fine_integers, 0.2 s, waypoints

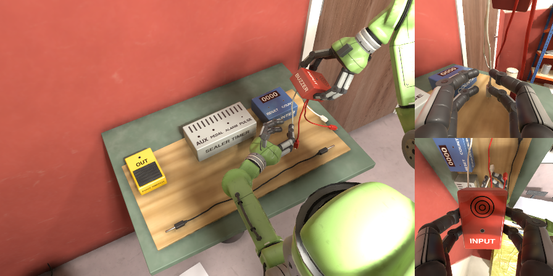R 504 -136 287, 24 63 -74, -97 9 -23, 63, tips 19 -41 146, 18 38 146, -18 37 146, -18 -42 146. L 527 -80 105, 40 -91 -9, -91 -40 0, 16, tips 19 16 147, 18 -16 147, -18 -17 147, -18 16 146. Base. Camera 25 379 956, 56 -23 -80, -47 -88 -8
50391,-13578,28688,-17201,17378,3909,6303,1872,-4097,14625,1842,3806,14613,-1842,3700,14641,-1842,-4213,14641,52706,-8016,10534,15866,-10359,14537,1650,1864,1601,14700,1842,-1649,14652,-1842,-1676,14656,-1842,1623,14632,0,0,0

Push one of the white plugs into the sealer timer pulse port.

50342,-13605,28888,-17195,17361,3900,4825,1854,-1058,13850,1942,-590,13011,-1742,-603,13043,-1742,39,13352,52666,-8005,10561,15862,-10360,14541,1647,1866,1611,14700,1842,-1610,14649,-1842,-1663,14660,-1842,1659,14644,13,0,1
